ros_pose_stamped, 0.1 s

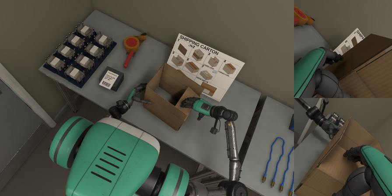R 457 -180 1035, 4 27 -96, 14 95 27, 96, tips 15 -12 123, 21 106 124, 4 106 125, -12 107 121, -27 102 103. L 477 71 974, 51 -86 -1, -86 -51 -1, 96, tips 15 10 123, 21 -101 126, 4 -106 125, -12 -107 122, -28 -104 102. Base. Camera -67 -82 2122, 41 12 -91, 44 -90 8
right_pose: {position: {x: 0.4566, y: -0.1802, z: 1.0352}, orientation: {x: 0.070, y: 0.988, z: 0.137, w: 0.009}}
right_gripper: {position: 0.0960}
right_thumb: {thumb_x: 0.0153, thumb_y: -0.0122, thumb_z: 0.1230}
right_index: {index_x: 0.0208, index_y: 0.1061, index_z: 0.1237}
right_middle: {middle_x: 0.0039, middle_y: 0.1064, middle_z: 0.1254}
right_ring: {ring_x: -0.0125, ring_y: 0.1070, ring_z: 0.1212}
right_little: {little_x: -0.0273, little_y: 0.1022, little_z: 0.1030}
left_pose: {position: {x: 0.4769, y: 0.0705, z: 0.9744}, orientation: {x: 0.617, y: -0.356, z: 0.611, w: 0.346}}
left_gripper: {position: 0.0960}
left_thumb: {thumb_x: 0.0153, thumb_y: 0.0103, thumb_z: 0.1235}
left_index: {index_x: 0.0209, index_y: -0.1014, index_z: 0.1256}
left_middle: {middle_x: 0.0037, middle_y: -0.1060, middle_z: 0.1253}
left_ring: {ring_x: -0.0125, ring_y: -0.1073, ring_z: 0.1217}
left_little: {little_x: -0.0280, little_y: -0.1044, little_z: 0.1021}
base: {forward: 0.0000, left: 0.0000, turn_left: 0.000}

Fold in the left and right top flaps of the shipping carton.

right_pose: {position: {x: 0.4578, y: -0.1803, z: 1.0328}, orientation: {x: 0.070, y: 0.988, z: 0.137, w: 0.009}}
right_thumb: {thumb_x: 0.0149, thumb_y: -0.0117, thumb_z: 0.1232}
right_index: {index_x: 0.0208, index_y: 0.1060, index_z: 0.1237}
right_middle: {middle_x: 0.0039, middle_y: 0.1067, middle_z: 0.1249}
left_pose: {position: {x: 0.4767, y: 0.0706, z: 0.9745}, orientation: {x: 0.617, y: -0.356, z: 0.610, w: 0.346}}
left_thumb: {thumb_x: 0.0153, thumb_y: 0.0117, thumb_z: 0.1228}
left_index: {index_x: 0.0209, index_y: -0.1053, index_z: 0.1242}
left_middle: {middle_x: 0.0036, middle_y: -0.1062, middle_z: 0.1253}
left_ring: {ring_x: -0.0127, ring_y: -0.1068, ring_z: 0.1218}
left_little: {little_x: -0.0279, little_y: -0.1046, little_z: 0.1025}
